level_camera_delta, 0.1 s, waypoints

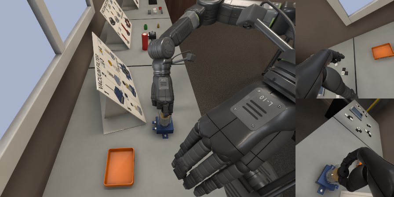R 56 478 376, 0 100 0, 4 0 -100, 25, tips 14 27 124, 22 66 125, 8 67 125, -10 42 57, -22 42 51. L 95 257 111, 0 100 0, 91 0 42, 96, tips 15 12 123, 21 -106 124, 4 -106 125, -13 -107 122, -28 -104 102. Camera 1457, -2 74 67, 100 3 0

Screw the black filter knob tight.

R501500500500560501485t508544477i498475490m497478489r500501499l501499501 L500500501500500500500
